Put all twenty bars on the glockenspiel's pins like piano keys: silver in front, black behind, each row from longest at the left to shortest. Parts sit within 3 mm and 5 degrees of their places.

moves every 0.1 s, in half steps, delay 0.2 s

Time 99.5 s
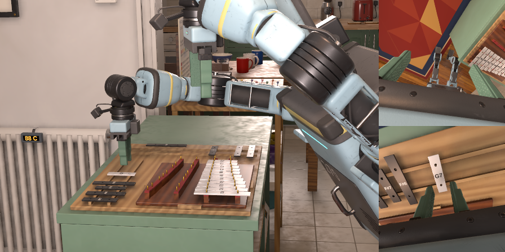C516 R450647678501600500518500598030e517603714 L503572555500600499486501599110e551553507

hold
hold
hold
R499510502e498496499
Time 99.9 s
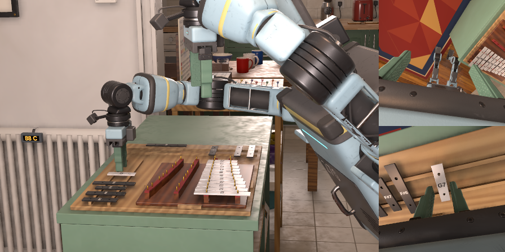C516 R448650678500600500517500599030e516604713 L504572555500600499486501599110e551553507

R499518502
R499520502
R500518500
R500510500
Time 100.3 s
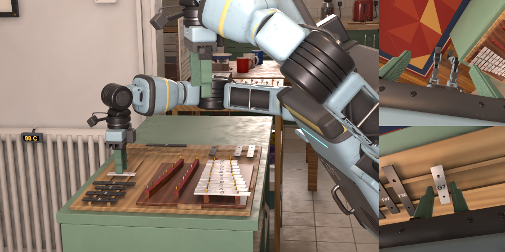C516 R448652678500600500517500599030e516604713 L504572555500600499486501599110e551553507

hold
hold
hold
R500500500500502500470
hold
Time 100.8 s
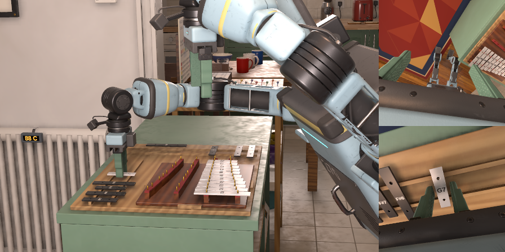C516 R448654678500600500517500599030e516605713 L504572555500600499486501599110e551553507

hold
hold
R500486500
R500466500
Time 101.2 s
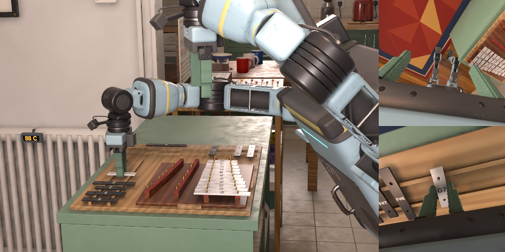C516 R448654678500600500518500598019e516605713 L504572555500600499486501599110e551553507

R507452499
R519450502
R545458508
R578464513e545486559
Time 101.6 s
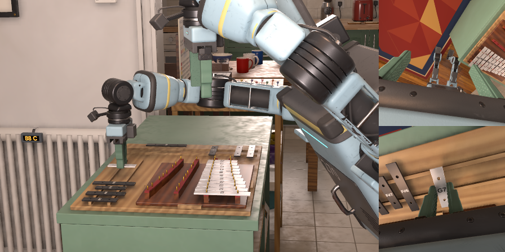C516 R449647678500600500518500598019e516603713 L503572555500600499486501599110e551553507

R603474516e558492570
R618484518e568500572
R622492518e574504568
R626496520e578504564
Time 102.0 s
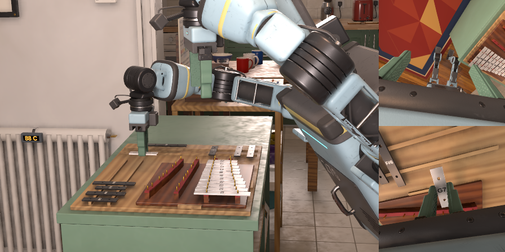C516 R464640680499600500518500598019e525601725 L503572555500600499486501599110e551553507

R626500520e582506557
R626500518e584508551
R625502517e587508546
R618506518499498497500
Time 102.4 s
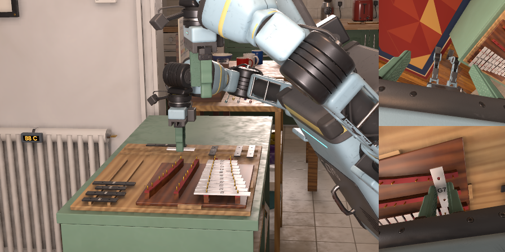C516 R495639685499600500518500598019e543602739 L504572555500600499486501599110e551553507

R599512516
R571522509
R540524504
R517518501
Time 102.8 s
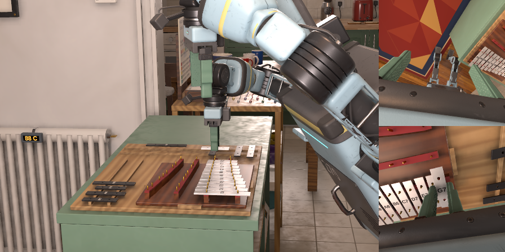C516 R518641688499600500517500598019e562603748 L504572555500600499486501599110e551553507

R504510502
hold
R500500500
hold
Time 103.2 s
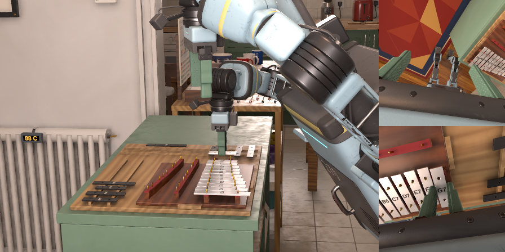C516 R521645689500600500517500599019e567604749 L503572555500600499486501599110e551553507

hold
R500500500
R500504500
R500508500
R500510500
R500510500
R500510500
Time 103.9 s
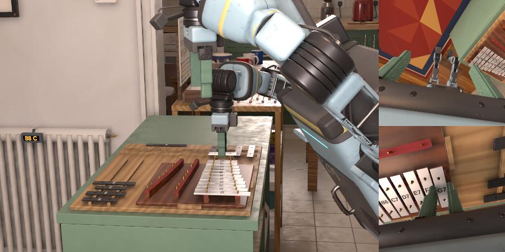C516 R521646689500600500517500599019e567604749 L504572555500600499486501599110e551553507

R500508500
R500504500
hold
hold
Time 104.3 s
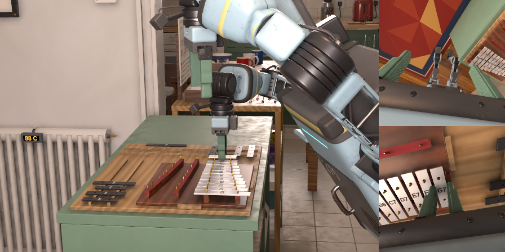C516 R521648689500600500517500599019e567605749 L504572555500600499486501599110e551553507

R500500500500500500515
R500500500500500500511
hold
hold
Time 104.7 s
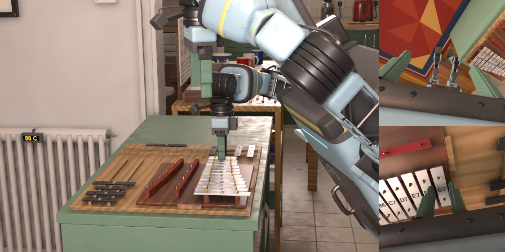C516 R522648689500600500517500599031e567605749 L504572555500600499486501599110e551553507

R500490500
R500474500
R497466507
R490466517
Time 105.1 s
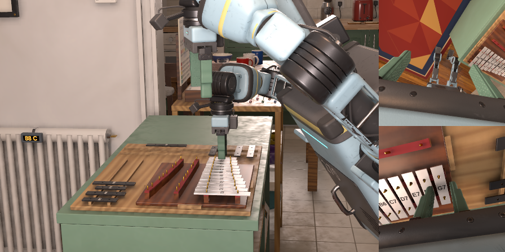C516 R522646689500600500517500599030e567605749 L504572555500600499486501599110e551553507

R474474541
R454482569
R440492593
R431498607
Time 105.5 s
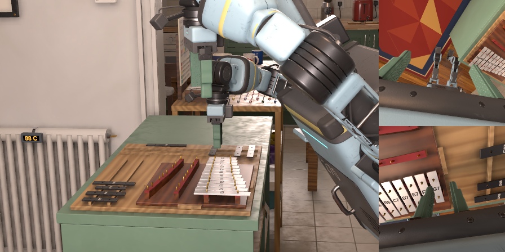C516 R517640695500600500517500599030e568604749 L504572555500600499486501599110e551553507

R427500611
R426500613
R426504613502502501500
R426508613
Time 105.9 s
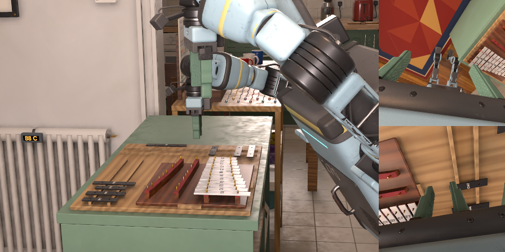C516 R502639719500600499517501598030e570604750 L504572555500600499486501599110e551553507

R427518611
R431532607e451496486 Le500500500
R442542590
R458542564
